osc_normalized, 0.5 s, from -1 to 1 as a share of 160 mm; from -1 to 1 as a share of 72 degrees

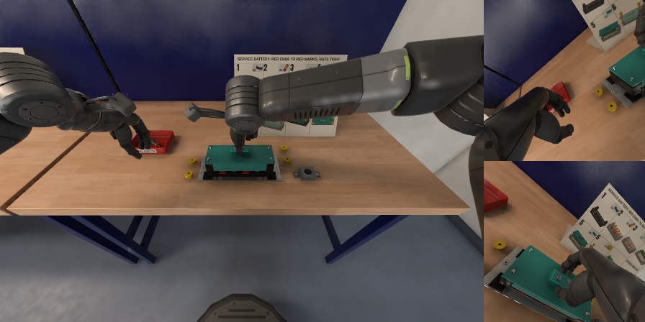R 536 9 91, 2 -1 -100, 100 -1 2, 22, tips 15 28 124, 24 65 125, 7 65 125, -10 43 56, -22 42 51. L 489 272 128, 0 0 -100, -100 -1 0, 21, tips 15 -29 125, 24 -64 125, 6 -65 125, -10 -41 66, -22 -39 59. Base. Head 0 36. Camera 165 2 413, 70 0 -71, 0 -100 0

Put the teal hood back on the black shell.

[-0.013, 0.009, -0.007, 0.000, 0.000, 0.000, 0.84, 0.000, 0.000, 0.000, 0.000, 0.000, 0.000, 0.000, 0.000, 0.000, 0.000, 0.000, 0.000, 0.000, 0.000, 0.000, 0.000, 0.000, 0.000, 0.000, 0.000, 0.000, 0.57, 0.000, 0.000, 0.000, 0.000, 0.000, 0.000, 0.000, 0.000, 0.000, 0.000, 0.000, 0.000, 0.000, 0.000, 0.000, 0.000, 0.000, 0.000, 0.000, 0.000]
